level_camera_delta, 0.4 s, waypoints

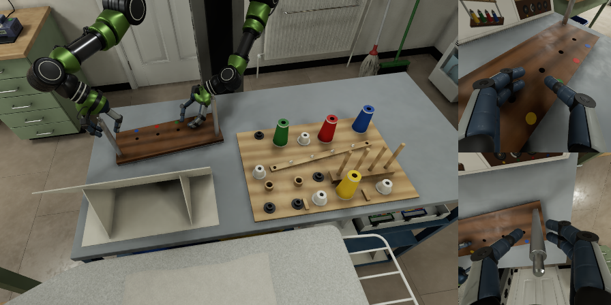R -420 649 591, -1 100 0, -99 -1 -12, 36, tips 0 -27 145, 12 26 146, -12 26 146. L -191 769 735, -52 50 -69, -80 0 60, 31, tips 0 24 145, 12 -23 147, -12 -23 146. Base. Camera 813, -3 80 60, 100 4 0

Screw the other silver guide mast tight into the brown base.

R500500500501499500493t500503500i500496500m500496500 L501504500501500500504t500501500i500500500m500493501 B500500500
